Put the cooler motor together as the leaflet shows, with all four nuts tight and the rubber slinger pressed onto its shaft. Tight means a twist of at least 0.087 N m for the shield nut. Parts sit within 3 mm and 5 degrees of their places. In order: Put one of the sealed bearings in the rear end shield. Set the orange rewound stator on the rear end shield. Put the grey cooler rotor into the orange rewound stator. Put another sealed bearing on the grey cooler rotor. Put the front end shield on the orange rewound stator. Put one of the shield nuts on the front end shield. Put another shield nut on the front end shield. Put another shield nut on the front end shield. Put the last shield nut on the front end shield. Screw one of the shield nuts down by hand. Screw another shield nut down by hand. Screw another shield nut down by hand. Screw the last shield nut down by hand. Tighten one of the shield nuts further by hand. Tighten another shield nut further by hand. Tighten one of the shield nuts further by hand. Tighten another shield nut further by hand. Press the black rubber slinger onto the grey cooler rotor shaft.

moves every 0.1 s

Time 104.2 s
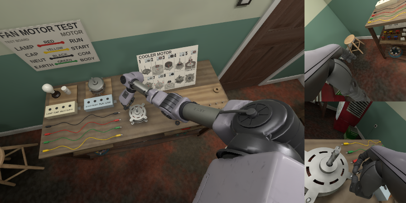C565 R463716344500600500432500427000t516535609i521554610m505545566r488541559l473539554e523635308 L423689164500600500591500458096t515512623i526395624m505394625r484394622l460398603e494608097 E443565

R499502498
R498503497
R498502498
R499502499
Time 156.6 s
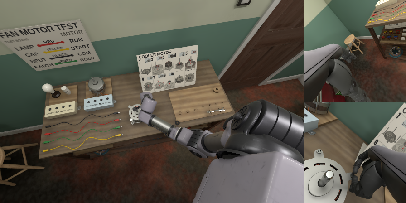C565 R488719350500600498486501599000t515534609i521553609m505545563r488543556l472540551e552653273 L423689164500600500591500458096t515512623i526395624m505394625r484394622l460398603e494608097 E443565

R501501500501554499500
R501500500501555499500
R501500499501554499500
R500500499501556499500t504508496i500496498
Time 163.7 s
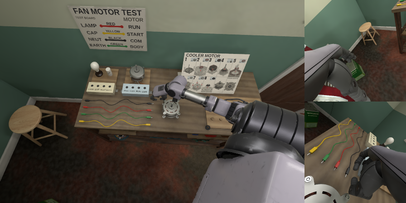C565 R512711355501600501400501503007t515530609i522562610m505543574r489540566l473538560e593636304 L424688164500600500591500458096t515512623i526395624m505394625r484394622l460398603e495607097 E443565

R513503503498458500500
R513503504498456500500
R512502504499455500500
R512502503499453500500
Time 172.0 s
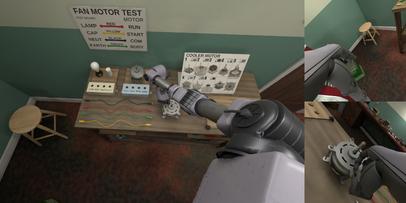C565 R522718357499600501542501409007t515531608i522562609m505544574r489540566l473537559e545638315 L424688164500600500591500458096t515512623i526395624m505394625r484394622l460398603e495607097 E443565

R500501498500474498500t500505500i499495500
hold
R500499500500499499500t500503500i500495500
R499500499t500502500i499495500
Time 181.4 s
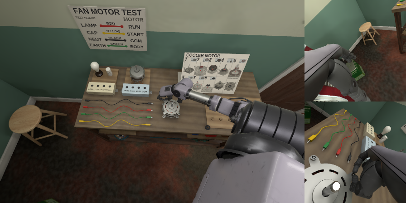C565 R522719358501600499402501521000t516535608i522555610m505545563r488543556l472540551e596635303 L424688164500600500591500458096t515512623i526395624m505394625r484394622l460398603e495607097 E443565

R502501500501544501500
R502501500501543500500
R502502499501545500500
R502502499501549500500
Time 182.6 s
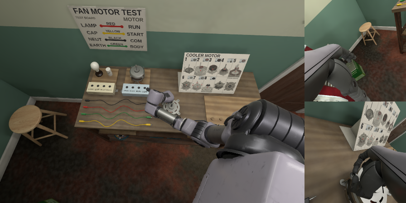C565 R523719357498600501588501547000t515535608i521554609m505545563r488543556l472540551e557651284 L424688164500600500591500458096t515512623i526395624m505394625r484394622l460398603e495607098 E443565

R498501498499558498500t502507498i500494497
R498499499499537499500t501502499i500498499
R499497499500513499500t500499500i500500499
R501498500500481499500i500500499
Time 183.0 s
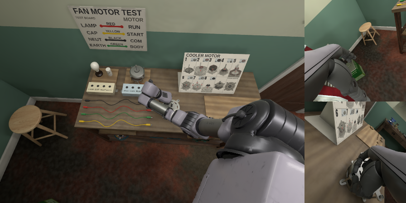C565 R522718357499600501600501509000t515535608i522554609m505545563r488543556l472540551e546648293 L424688164500600500591500458096t515512623i526395624m505394625r484394622l460398603e495607097 E443565

R501499501500456500500t500498500i500501500
R503501500500443500500t500496500i500506501m500499505r500498504l500499503
R503500501500440499500t501495500i501507500m500498507r500499505l500499504
R501500502500441499500t501497500m500499509r500499505l500499504
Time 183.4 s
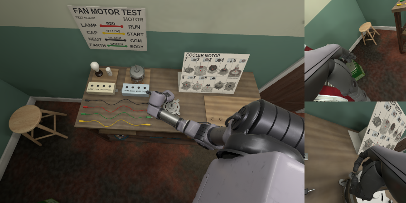C565 R523718357500600499562501578006t515531608i522560609m505543568r488542560l473539555e561651282 L424688164500600500591500458096t515512623i526395624m505394625r484394622l460398603e495607097 E443565

R500499503501440500500i500503500m500500506r500499506l500499504
R501500502501439501500t500501500m500501504l500499504
R501500501500440501500r500499504l500499503
R499499501500442501500l500499502
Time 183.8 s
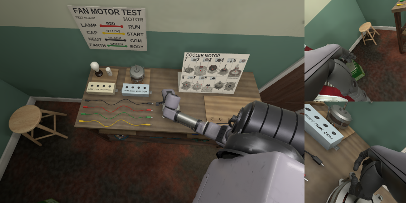C565 R523718358501600499480501598007t515531608i522562609m505544573r489540565l473538559e582648279 L424688164500600500591500458096t515512623i526395624m505394625r484394622l460398603e495607097 E443565

R498499502500444502500m500500501
R499499501500448502500
R499498502500452501500
R499499501500456501500
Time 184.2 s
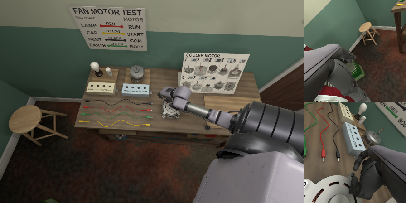C565 R522718358501600500420501560006t515531608i522562609m505544574r489540566l473538559e595641290 L424688164500600500591500458096t515512623i526395624m505394625r484394622l460398603e495607097 E443565

R498500501500456501500
R499500500499455500500
R499499500499453500500
R498498499499450501500
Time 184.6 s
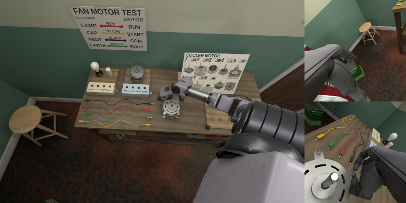C565 R522719358501600501400501497006t515531608i522562609m505544574r489540566l473538559e595634305 L424688164500600500591500458096t515512623i526395624m505394625r484394622l460398603e495607097 E443565

R498498499499447501500
R498498499499443500500
R498498499499441500500
R499499498499439500500
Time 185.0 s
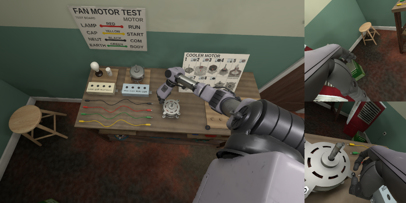C565 R521718358500600502435501424006t515531608i522562609m505544574r489540566l473538559e577635316 L424688164500600500591500458096t515512623i526395624m505394625r484394622l460398603e495607097 E443565

R499499497499440499500
R500499496499440498500
R500499497499440498500
R501501498499440498500
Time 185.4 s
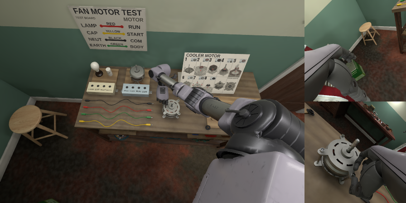C565 R521718357499600501516501401006t515531608i522562609m505544574r489540566l473538559e551637317 L424688164500600500591500458096t515512623i526395624m505394625r484394622l460398603e495607098 E443565

R501502498500445498500t500502500i500498500
R500501498500467498500t500505500i499495500
R501501499500489498500
R501500501i499495500
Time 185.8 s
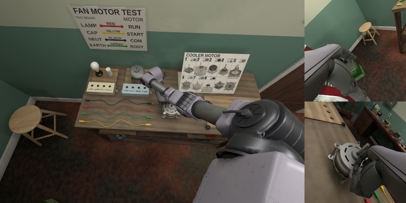C565 R522719356500600500554500416000t515535608i522557609m505544574r489540566l473538559e540638313 L424688164500600500591500458096t515512623i526395624m505394625r484394622l460398603e495607098 E443565

Rt500499500i499495500
Rt500497500i499495500
Rt501500500i500499499
Rt501503499i500497498m500500498r500500499l500500499
Rm500500497r500500497l500500498
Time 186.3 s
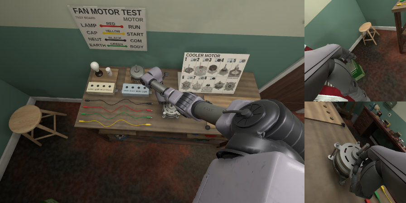C565 R521719356500600500553500416000t516535608i522555609m505544574r489540565l473538559e540638313 L424688164500600500591500458096t515512623i526395624m505394625r484394622l460398603e495607098 E443565

Rt500504499i499496498m500500497l500500497
Rt500505499m500500497r500500497
Rt500505498i499494497m500500497r500500497l500500498
Rt501506498m500500497l500500498
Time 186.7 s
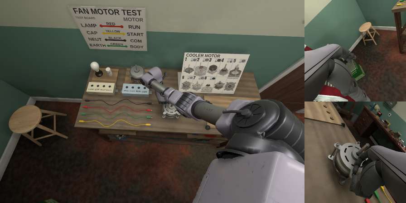C565 R521719356500600500553500416000t515536608i522555610m505544570r489540562l473538556e540638313 L424688164500600500591500458096t515512623i526395624m505394625r484394622l460398603e495607097 E443565

R500500500500505500500i500493496m500500497r500501497l500500498
R499501501500526500500t501507497i499492495m500500497l500501498
R499501502500548500500
R499501502500557500500t501508497i499491495m500500497r500501498l500501498
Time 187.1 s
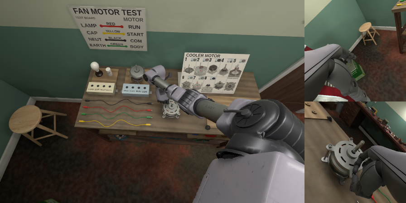C565 R521719356501600501521500402000t516536608i522555610m505544566r488541559l473538554e545637316 L424688164500600500591500458096t515512623i526395624m505394625r484394622l460398603e495607097 E443565

R499501502500560501500
R500501503500560501500
R501501503500560501500m500501498r500501498l500501498
R501501503500559501500
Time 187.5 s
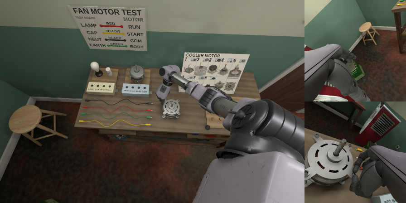C565 R521719357501600500439501421000t516536608i522555610m505544564r488542557l473539552e570636317 L424688164500600500591500458096t515512623i526395624m505394625r484394622l460398603e495607097 E443565

R501501502500559501500
R502501502500557501500
R502502502500555501500
R502502501501551501500
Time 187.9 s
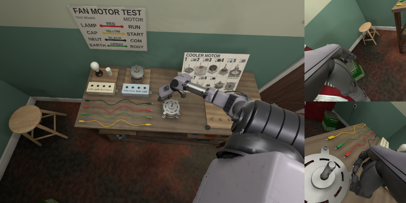C565 R521719358501600499400501493000t516536608i522555610m505545562r488543556l472540551e592634308 L424688164500600500591500458096t515512623i526395624m505394625r484394622l460398603e495607097 E443565

R502502501501547501500
R502502501501545501500
R502501500501544500500
R502502500501543500500
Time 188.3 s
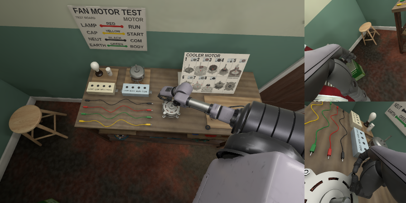C565 R522719358500600499417501556000t516536608i522555610m505545562r488543556l472540551e596639293 L424688164500600500591500458096t515512623i526395624m505394625r484394622l460398603e495607098 E443565

R502502500501546500500
R502502499501550500500
R501502499501554499500
R501502499501558499500
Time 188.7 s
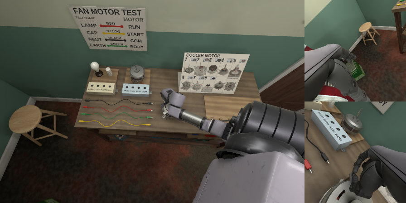C565 R523719358500600499476501597000t515535608i521554610m505545562r488543556l472540551e586647281 L424688164500600500591500458096t515512623i526395624m505394625r484394622l460398603e495607098 E443565

R501502498501559499500
R500502498500560500500
R500502498500560499500
R500502498500560499500
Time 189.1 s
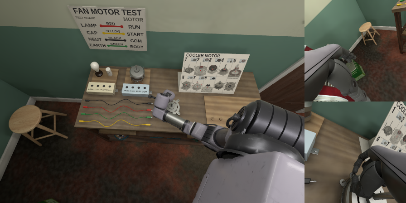C565 R523719357498600500558501581000t515535608i521554610m505545562r488543556l472540551e565651280 L424688164500600500591500458096t515512623i526395624m505394625r484394622l460398603e495607098 E443565

R499502498500560499500
R499502498500560499500
R498501498499550498500t502506498i500495497
R499499499499528498500t501501500i500499500
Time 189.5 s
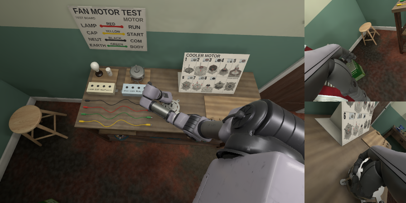C565 R523719356499600501599501513000t514535608i522554610m505545562r488543556l472540551e547649292 L424688164500600500591500458096t515512623i526395624m505394625r484394622l460398603e495607097 E443565

R499498500499501499500t500499500i500501500
R501498501500470500500t500498500
R502500501500449500500i500501499
R503501500500443500500t500497500i500503500m500499502r500499502l500499502
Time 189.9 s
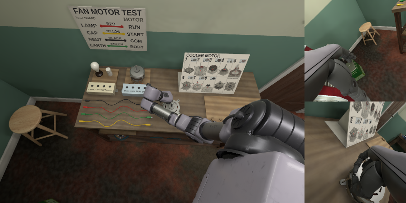C565 R523718357499600500590501543001t514534608i522555610m505545562r488543556l472540551e553651287 L424688164500600500591500458096t515512623i526395624m505394625r484394622l460398603e495607097 E443565

R501500501500440500500t501495500i501507500m500499506r500498506l500499504
R501499502501440500500t501497500r500498507l500499504
R501499502501440500500m500500506r500498506l500499505
R500500502500440501500i500501500m500500506r500499505l500499505
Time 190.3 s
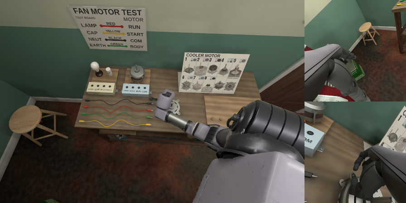C565 R523719358501600499524501597007t515530608i522562610m505544569r489541562l473538555e574650279 L424688164500600500591500458096t515512623i526395624m505394625r484394622l460398603e495607097 E443565

R499500502500442501500m500500505
R499499501500444502500
R500499501500445502500r500500501
R500499502500450501500m500500501
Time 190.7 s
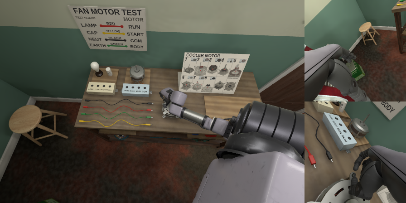C565 R523719358501600499444501583007t515530608i522562610m505544573r489540566l473538559e592643285 L424688164500600500591500458096t515512623i526395624m505394625r484394622l460398603e495607097 E443565

R499499502500455501500
R498499500500456501500
R499499500499456501500
R498499500499456501500
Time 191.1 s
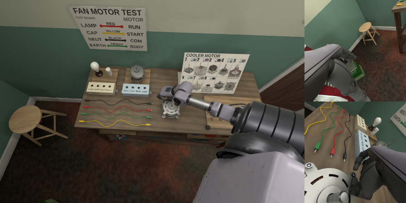C565 R522719358501600500406501533007t515530608i522562610m505544574r489540566l473538559e597636299 L424688164500600500591500458096t515512623i526395624m505394625r484394622l460398603e495607097 E443565

R498499500499452501500
R498499499499450500500
R498498499499446500500
R498498499498442500500
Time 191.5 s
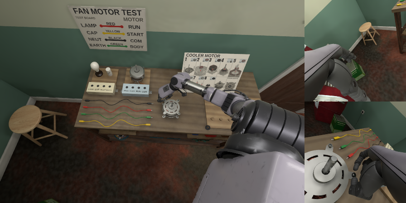C565 R521719358501600501408501461007t515530608i522562610m505544574r489540566l473538559e587634312 L424688164500600500591500458096t515512623i526395624m505394625r484394622l460398603e495607097 E443565

R498499499498440500500
R498499498499440500500
R499499497499439499500
R500499497499441498500
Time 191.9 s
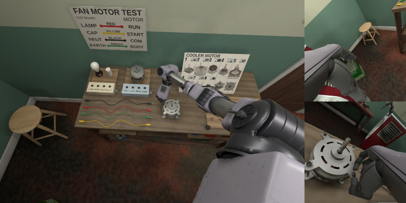C565 R521719357499600501471501404007t515530608i522562610m505544574r489540566l473538559e560637318 L424688164500600500591500458096t515512623i526395624m505394625r484394622l460398603e495607098 E443565

R500500497499441498500
R501502497500440498500
R501502498500453498500t500504500i500497500
R500501498500476498500t500505500i499495500
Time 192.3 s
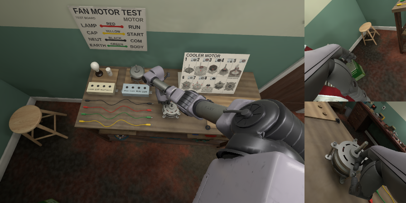C565 R521720356499600500549501413006t515531608i522561610m505544574r489540566l473538559e541638314 L423688164500600500591500458096t515512623i526395624m505394625r484394622l460398603e495607098 E443565

R501499500500493498500
Rt500503500i499495500
Rt500503500i499495500
Ri499495500
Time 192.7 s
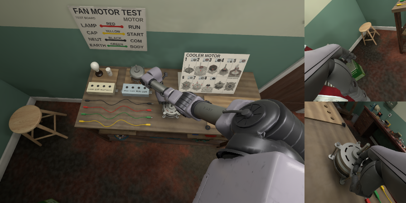C565 R521719356500600500554500416000t515536609i522555610m505544574r489540566l473538559e540638313 L424688164500600500591500458096t515512623i526395624m505394625r484394622l460398603e495607097 E443565

Rt500500499i500498499
Rt501503498i500496497m500500498r500500498l500500499
Rm500500497r500500497l500500498
Rt501505498i500495497m500500497l500500497
Rm500500497r500500497
Rm500500497r500501498l500501498
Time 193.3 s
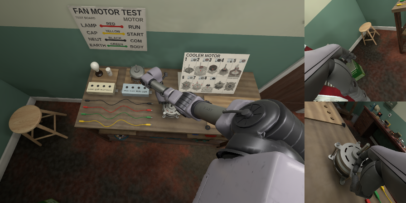C565 R522719356500600500554500416000t515536608i522555610m505544571r489540563l473538556e540638313 L424688164500600500591500458096t515512623i526395624m505394625r484394622l460398603e495607097 E443565

Rr500501498
R499501501500512500500
R499501501500534500500t501506498i500494497m500500498r500501498l500500499
R499501502500550500500i499493497m500500498l500500498
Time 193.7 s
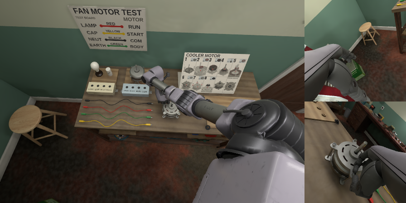C565 R521719356501600500542500409000t516536608i522555610m505544569r489541561l473539555e542637315 L424688164500600500591500458096t515512623i526395624m505394625r484394622l460398603e495607097 E443565

R499501502500554500500t501507498i499492496m500500497r500501498
R499501502500555501500
R500501502500555501500t501507497i499490494m500501498r500501498l500501498
R500501502500556501500
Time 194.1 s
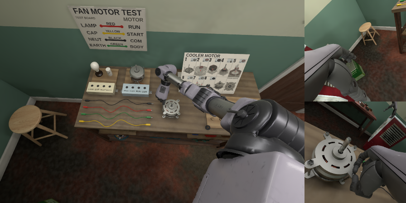C565 R521719357501600501456501410000t515536608i522556610m505544565r488542558l473539553e563637318 L424688164500600500591500458096t515512623i526395624m505394625r484394622l460398603e495607097 E443565

R501501502500555501500m500501498r500501498
R501501501500555501500
R501501501500555501500
R502501501500554501500
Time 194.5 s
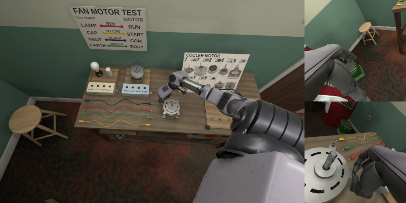C565 R521719358502600500405502469000t515536608i522555610m505545563r488543557l472539552e587634311 L424688164500600500591500458096t515512623i526395624m505394625r484394622l460398603e495607097 E443565

R502501501500549501500
R502501501501547501500m500500499r500500499l500501499
R502501500501546501500
R502501500501544501500
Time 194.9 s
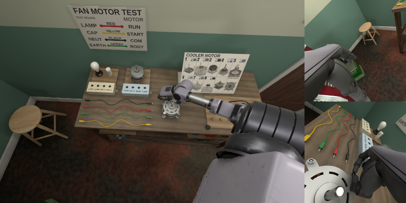C565 R522719358501600499408501538000t515536608i522555610m505545563r488543556l472540551e596637298 L424688164500600500591500458096t515512623i526395624m505394625r484394622l460398603e495607097 E443565

R502501500501544500500
R501501499501546500500
R501501499501547500500
R502501499501550500500
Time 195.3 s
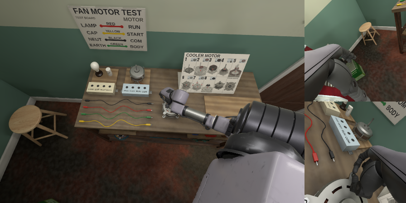C565 R522719358500600499443501582000t515536608i522555610m505545562r488543556l472540551e591644284 L424688164500600500591500458096t515512623i526395624m505394625r484394622l460398603e495607097 E443565

R502501498501553500500
R501501498501555500500
R501501498500557499500
R500502498500556499500
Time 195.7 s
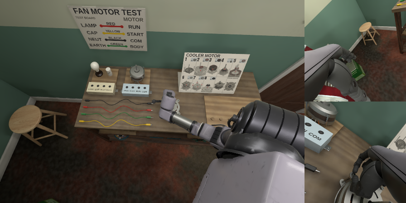C565 R523719358499600499527501596000t515535608i522554610m505545562r488543556l472540551e574650278 L424688164500600500591500458096t515512623i526395624m505394625r484394622l460398603e495607098 E443565

R500502498500556499500
R500501498500556499500
R499501498500548499500t502506498i500494497
R499501498500528499500t500501499i500499499
